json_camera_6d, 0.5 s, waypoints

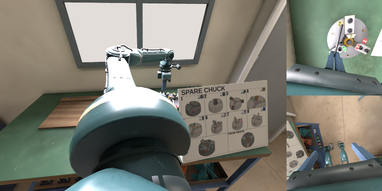R 451 174 19, 0 83 56, 18 55 -82, 110. L 130 -45 734, 1 83 56, 5 56 -83, 5. Base. Head 80 34. Camera 488, 0 -83 -56
{"right": {"position": [0.451, 0.174, 0.019], "rotation": [0.984, -0.100, 0.148, 0.179, 0.548, -0.817], "gripper": 0.110}, "left": {"position": [0.130, -0.045, 0.734], "rotation": [0.999, -0.036, 0.032, 0.047, 0.560, -0.827], "gripper": 0.005}, "base": [0.000, 0.000, 0.000], "head": [1.391, 0.590]}

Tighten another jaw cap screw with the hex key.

{"right": {"position": [0.452, 0.174, 0.019], "rotation": [0.984, -0.100, 0.148, 0.179, 0.548, -0.817], "gripper": 0.110}, "left": {"position": [0.128, -0.044, 0.732], "rotation": [0.811, 0.322, -0.489, -0.586, 0.458, -0.669], "gripper": 0.000}, "base": [0.000, 0.000, 0.000], "head": [1.389, 0.590]}
